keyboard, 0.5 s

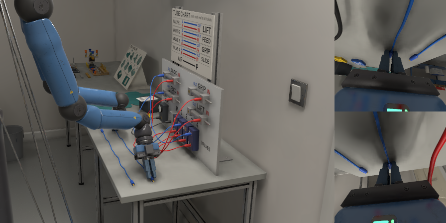R -49 716 1384, 22 82 -53, 93 0 37, 11. L -257 716 1908, -22 82 53, -93 0 -38, 11. Base. Camera 734, 1 31 95, 100 -2 0

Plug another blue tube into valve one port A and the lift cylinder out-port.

R> a1 r26 w1 x11 L> r26 s1 x11
